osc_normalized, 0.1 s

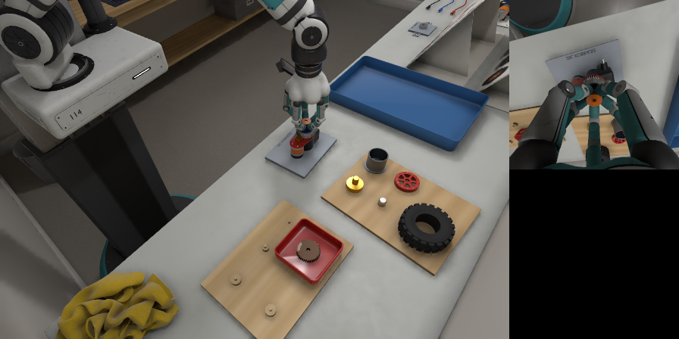R 506 347 101, 0 0 -100, 93 36 0, 20, tips 0 -17 147, 17 -5 146, 11 15 146, -11 15 146, -17 -5 146. Camera 849 -212 680, -46 46 -76, 78 62 -9

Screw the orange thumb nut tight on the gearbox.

[-0.003, 0.000, -0.001, -0.001, 0.001, -0.306, 0.93, 0.000, 0.000, 0.000, 0.000, 0.000, 0.000, 0.000, 0.000, 0.000, 0.000, 0.000, 0.000, 0.000, 0.000, 0.000]
